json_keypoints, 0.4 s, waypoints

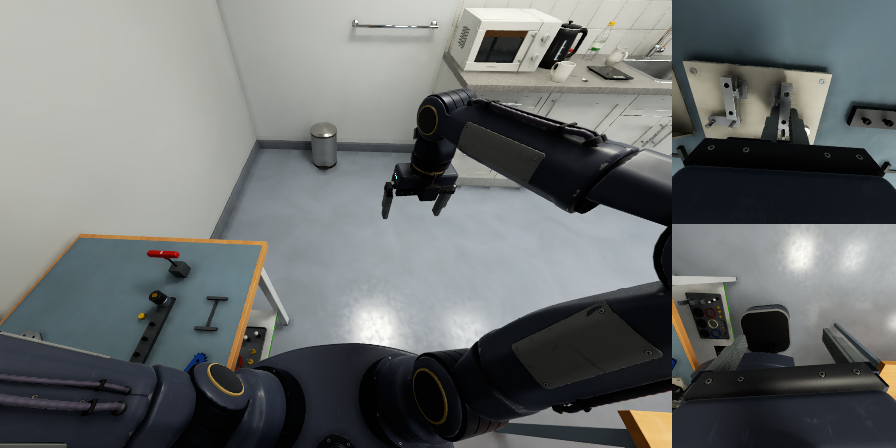R 394 -207 277, 0 0 -100, 0 -100 0, 110. L 35 508 39, 0 -1 -100, 99 -13 0, 14. Base. Camera 47 -5 681, 62 -5 -78, -8 -100 0
{"right": {"points": [394.0, -206.7, 397.4, 394.0, -141.7, 277.4, 393.8, -271.7, 277.4]}, "left": {"points": [35.1, 508.4, 159.0, 51.3, 505.5, 39.0, 18.0, 510.0, 39.1]}, "base": [0.0, 0.0, 0.000]}

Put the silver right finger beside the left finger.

{"right": {"points": [394.2, -206.5, 397.4, 394.1, -141.5, 277.4, 394.0, -271.5, 277.4]}, "left": {"points": [33.9, 509.3, 158.2, 43.4, 507.3, 38.2, 23.6, 510.0, 38.2]}}
